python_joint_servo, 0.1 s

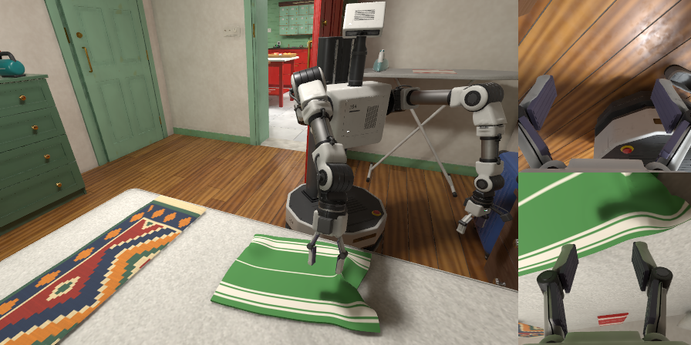R joints 124 27 71 -34 -34 -127, 684 -519 614, 27 -20 -94, 78 62 9, 58. L joints 107 0 90 0 -17 0, 563 248 407, 0 0 -100, 0 -100 0, 96. Torso joints 325. Camera 1101 -828 1122, -85 29 -45, 33 94 -3
right.servo_j([2.160, 0.466, 1.247, -0.599, -0.586, -2.213])
right.gripper.move(0.058)
left.servo_j([1.867, 0.001, 1.565, -0.003, -0.298, 0.002])
left.gripper.move(0.096)
torso.move(0.325)

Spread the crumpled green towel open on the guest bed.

right.servo_j([2.244, 0.557, 1.332, -0.646, -0.704, -2.111])
left.servo_j([1.867, 0.000, 1.565, -0.005, -0.297, 0.005])
